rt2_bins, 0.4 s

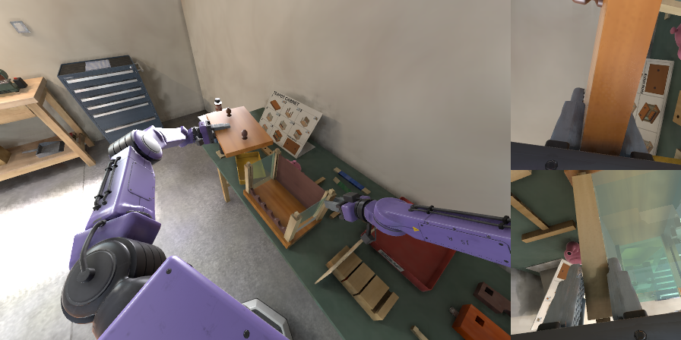R 558 -36 207, 40 58 -71, -82 57 0, 28. L 651 492 296, 72 -69 0, 0 0 -100, 27. Base. Camera 121 41 750, 59 34 -73, 50 -87 0

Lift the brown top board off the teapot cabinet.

0 128 128 128 128 128 128 255 130 132 128 128 128 128 255 128 128 128
